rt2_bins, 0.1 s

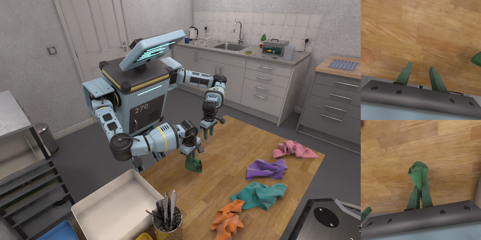R 488 -29 904, 0 11 -99, 4 -99 -11, 8. L 422 199 896, 0 0 -100, 0 -100 0, 45. Base. Camera 1008 -601 1651, -61 58 -54, 71 70 -4

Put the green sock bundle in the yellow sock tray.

0 123 121 135 128 128 127 244 128 128 128 128 128 128 152 128 128 128
